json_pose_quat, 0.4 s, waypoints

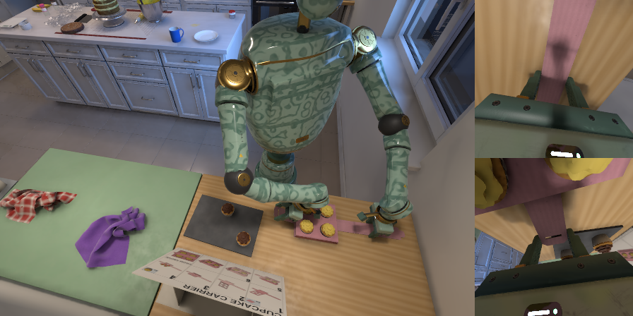R 310 -181 46, -30 -46 -84, 84 -55 0, 49. L 511 131 13, 1 1 -100, -84 54 0, 49. Base. Camera 639 -462 940, -58 21 -79, 39 92 -4
{"right": {"position": [0.310, -0.181, 0.046], "rotation": [0.136, 0.842, 0.457, -0.252], "gripper": 0.049}, "left": {"position": [0.511, 0.131, 0.013], "rotation": [0.005, -0.481, 0.877, 0.004], "gripper": 0.049}, "base": [0.000, 0.000, 0.000]}

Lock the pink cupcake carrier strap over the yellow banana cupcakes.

{"right": {"position": [0.325, -0.161, 0.068], "rotation": [0.208, 0.790, 0.430, -0.384], "gripper": 0.039}, "left": {"position": [0.510, 0.129, 0.012], "rotation": [0.000, -0.482, 0.876, 0.000], "gripper": 0.039}}
